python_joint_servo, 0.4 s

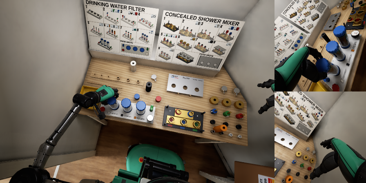R joints -21 129 33 108 100 -54 44, 512 -255 385, 0 0 -100, 100 0 0, 96, tips 15 -12 123, 21 106 124, 4 106 125, -13 107 122, -28 104 102. L joints 96 102 -103 114 101 -47 -26, 394 402 179, 0 0 -100, -85 53 0, 48, tips 15 -14 125, 24 -77 125, 6 -77 125, -10 -41 57, -22 -41 52. Torso joints 331. Base. Camera 204 191 1023, 30 9 -95, 25 -97 -1
right.servo_j([-0.364, 2.258, 0.578, 1.878, 1.747, -0.940, 0.774])
right.gripper.move(0.096)
right.move_thumb(0.015, -0.012, 0.123)
right.move_index(0.021, 0.106, 0.124)
right.move_middle(0.004, 0.106, 0.125)
right.move_ring(-0.013, 0.107, 0.122)
right.move_little(-0.028, 0.104, 0.102)
left.servo_j([1.667, 1.776, -1.790, 1.994, 1.763, -0.826, -0.459])
left.gripper.move(0.048)
left.move_thumb(0.015, -0.014, 0.125)
left.move_index(0.024, -0.077, 0.125)
left.move_middle(0.006, -0.077, 0.125)
left.move_ring(-0.010, -0.041, 0.057)
left.move_little(-0.022, -0.041, 0.052)
torso.move(0.331)
base.move(0.000, 0.000, 0.000)

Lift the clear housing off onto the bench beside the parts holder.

right.servo_j([-0.363, 2.257, 0.577, 1.879, 1.746, -0.940, 0.774])
left.servo_j([1.580, 1.804, -1.732, 2.231, 1.029, -0.896, 0.752])
left.gripper.move(0.033)
left.move_thumb(0.018, -0.050, 0.114)
left.move_index(0.022, -0.058, 0.121)
left.move_middle(0.006, -0.058, 0.119)
left.move_ring(-0.010, -0.042, 0.056)
left.move_little(-0.022, -0.042, 0.051)
